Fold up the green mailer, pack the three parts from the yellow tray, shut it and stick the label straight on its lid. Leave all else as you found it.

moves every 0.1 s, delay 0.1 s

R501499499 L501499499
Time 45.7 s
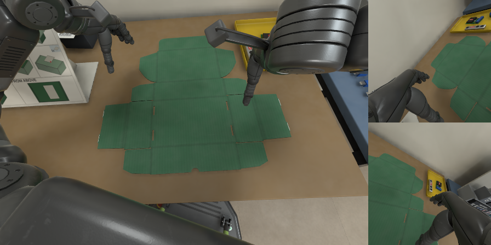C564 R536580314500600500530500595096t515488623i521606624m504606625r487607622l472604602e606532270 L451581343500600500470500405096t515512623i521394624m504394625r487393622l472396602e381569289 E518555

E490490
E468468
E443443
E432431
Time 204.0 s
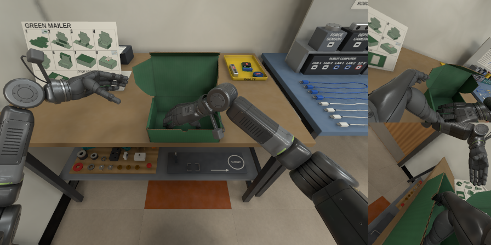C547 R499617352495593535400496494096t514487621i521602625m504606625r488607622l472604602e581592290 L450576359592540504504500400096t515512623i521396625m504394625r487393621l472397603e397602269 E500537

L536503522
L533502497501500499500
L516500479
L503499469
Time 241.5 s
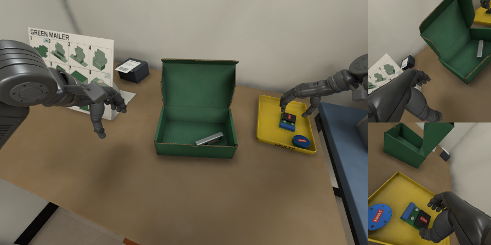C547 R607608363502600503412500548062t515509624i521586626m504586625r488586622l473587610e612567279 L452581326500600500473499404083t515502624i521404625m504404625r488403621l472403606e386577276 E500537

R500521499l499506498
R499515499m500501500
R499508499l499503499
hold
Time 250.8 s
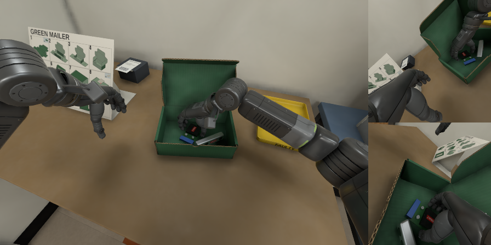C547 R509616347502600503412500547064t515507625i521586626m504586625r487586622l472588609e591580290 L452581326500600500473500404083t515502624i521404625m504404625r488403621l472403606e387577276 E500537

R502441487500501500500
R507442472500504500500
R515456457499508501500
R526473447498513502500e536488481
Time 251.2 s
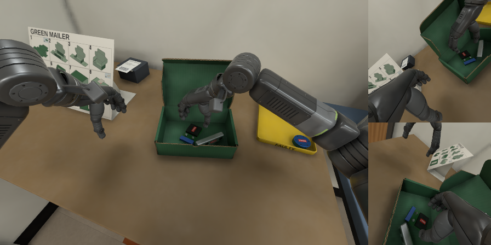C547 R510595340502600503414500550063t515508625i521586626m504586625r488586622l472588609e594572291 L452581326500600500473500404083t515502624i521404625m504404625r488403621l472403606e387577276 E500537

R540487450497515501500
R554494462498516501500
R563498476498515501500
R568500486498513500500
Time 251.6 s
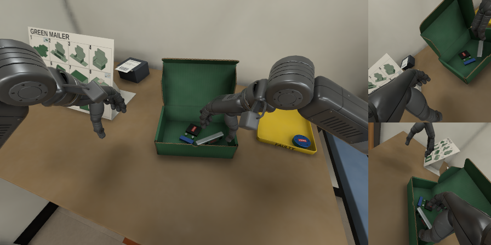C547 R527589322500600501426499567063t515508625i521586626m504586625r488586622l472588609e611569280 L452580326500600500473500404083t515502624i521404625m504404625r488403621l472403606e387577276 E500537

R569500492499512500500
R570500496499512500500
R570502501499512500500
R568505509500512499500
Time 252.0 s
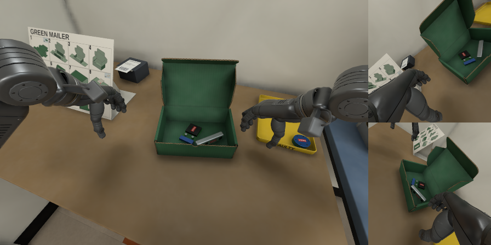C547 R555589319499600500439499579063t515508625i521586626m504586625r488586622l472588609e628566258 L452580326500600500473500404083t515502624i521404625m504404625r488403621l472403606e386577276 E500537

R566507517500512499500
R565508521500512499500
R565508523500512500500
R565508522500512500500
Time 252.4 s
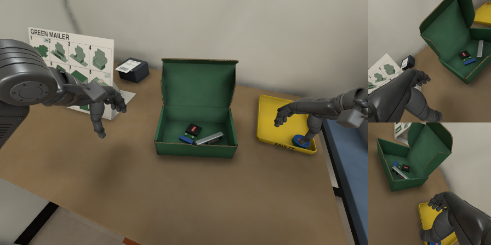C547 R582593326500600500453500588063t515508625i521586626m504586625r488586622l472588609e634561242 L452581326500600500473499404083t515502624i521404625m504404625r488403621l472403606e386577276 E500537

R557512519500511499500
R543519514500508499500e501498496
R525519508500505499500
R511509503
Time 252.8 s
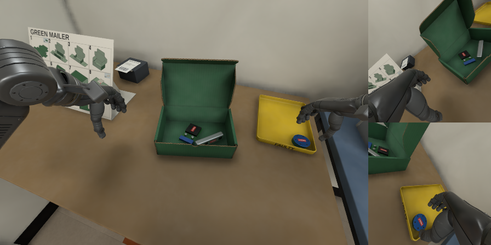C547 R603599334500600499465501594063t515508625i521586626m504586625r488586622l472588609e635560238 L452580326500600500473500404083t515502624i521404625m504404625r488403621l472403606e386577276 E500537

R501502500
hold
hold
hold
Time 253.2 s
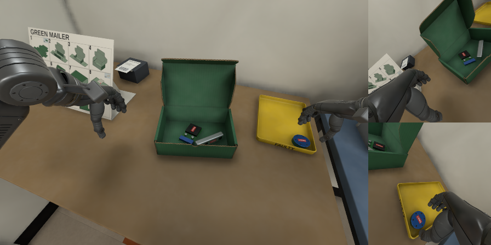C547 R605601334500600500466500594063t515508625i521586626m504586625r488586622l472588609e635560238 L452581326500600500473500404083t515502624i521404625m504404625r488403621l472403606e386577276 E500537

hold
R498498499
hold
R498498499
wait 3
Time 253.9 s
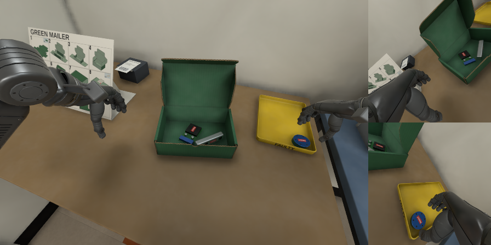C547 R605601334500600500466500594063t515508625i521586626m504586625r488586622l472588609e635560238 L452581326500600500473499404083t515502624i521404625m504404625r488403621l472403606e386577276 E500537

R498506500501495500500t500498500i500502500m500502500r500502500l500502500
R496513501501489500500
R496517501500487500500
R496517501500487500500
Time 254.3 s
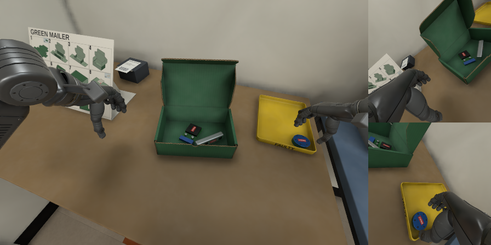C547 R604604335500600500457500590066t515507625i521588626m504587625r488588622l472589609e635561238 L452581326500600500473500404083t515502624i521404625m504404625r488403621l472403606e386577276 E500537

R497518500500492500500
R498518499500497500500
R499515499
R499510499
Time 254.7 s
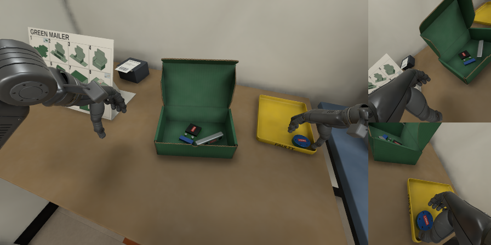C547 R603611335500600500449500586066t515506625i521588626m504588625r488588622l472588609e635564240 L452581326500600500473499404083t515502624i521404625m504404625r488403621l472403606e386577276 E500537

R499507499
R499506499
R500503499
R500501499
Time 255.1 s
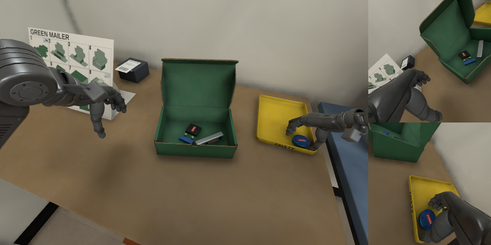C547 R603616335500600500449500586066t515506625i521588626m504588625r488588622l472588609e634565240 L452581326500600500473500404083t515502624i521404625m504404625r488403621l472403606e386577276 E500537

hold
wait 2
Rt500504500i500496500m500495500r500496500l500497500
Rl500497500
Rt500504500m500495500r500496500l500498499
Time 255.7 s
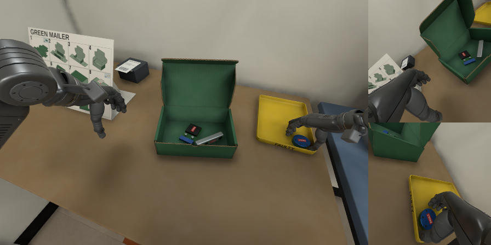C547 R603616335500600500449500586065t515507625i521587626m504587625r488588622l473587610e634565240 L452581326500600500473499404083t515502624i521404625m504404625r488403621l472403606e386577276 E500537

R499498499t500504500i500496500m500495500r500495500
Rt500504500i500496500m500495500r500495500
Rt500504500i500496500m500495500r500495500l500498499
Rt500504500i500495500m500495500r500495500l500495500
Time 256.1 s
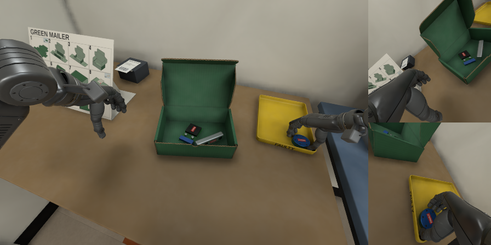C547 R603616335500600500449500586056t515511625i521583626m504581625r488582622l473584609e634565240 L452581326500600500473499404083t515502624i521404625m504404625r488403621l472403606e386577276 E500537

Rt500499500i500495500m500495500r500495500l500494500
Ri500495500m500500499r500495500l500494500
Ri500494500m500501500r500494500l500494500
R499496499i500494500r500494500l500494500
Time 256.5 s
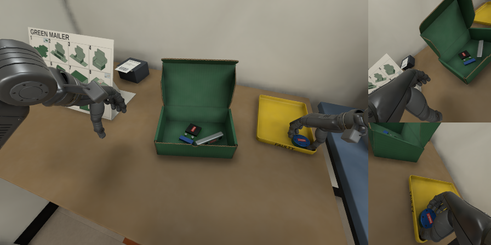C547 R603616335500600500449500586050t515511625i521576626m504577626r488575622l473578609e635565240 L452581326500600500473499404083t515502624i521404625m504404625r488403621l472403606e386577276 E500537

R499492499t500504500i500498500m500499500r500497500
R499485500t501512499i500496499m500496499
R499476500t501519498i500494498m500495499
R499468499t501519497i500491498m500495499
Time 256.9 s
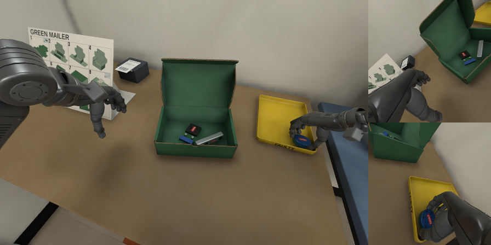C547 R603613335500600500449500586049t515512625i521574626m504577625r488570622l473573609e634564240 L452581326500600500473499404083t515502624i521404625m504404625r488403621l472403606e386577276 E500537

R500461499t501519497i500488498m500493499r500499500l500499500
R500467499r500498500l500497500
R499482499i499487498
R499495499m501492498
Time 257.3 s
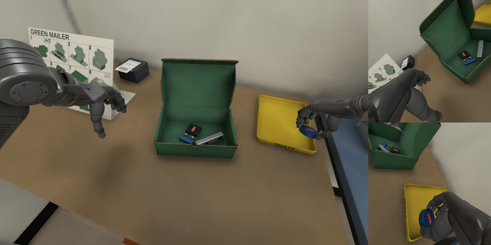C547 R603600335500600500449500586046t516515624i521575626m504577625r488570622l473572609e635562241 L452580326500600500473500404083t515502624i521404625m504404625r488403621l472403606e386577276 E500537

hold
hold
R491482496500501500500
R481467492500503500500
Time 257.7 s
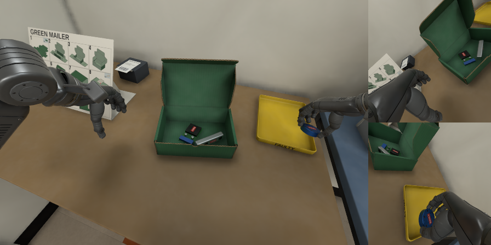C547 R603599335500600500449500586046t516514624i521574626m504577625r488569622l473570609e635562241 L452581326500600500473499404083t515502624i521404625m504404625r488403621l472403606e386577276 E500537

R466470487500506500500
R455486482500508500500
R449496480500509500500e499497504
R449497480500510500500
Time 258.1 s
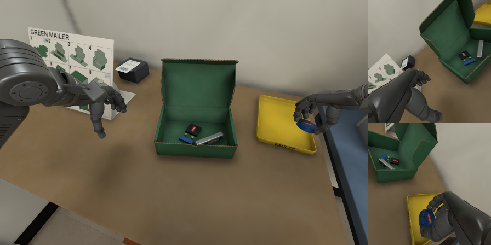C547 R594590331500600500454500589046t516514624i521574626m504576625r488569622l473570609e635561241 L452580326500600500473500404083t515502624i521404625m504404625r488403621l472403606e386577276 E500537

R449497480500510500500
R448497480500510500500
R447498482500509500500
R446498485500509501500
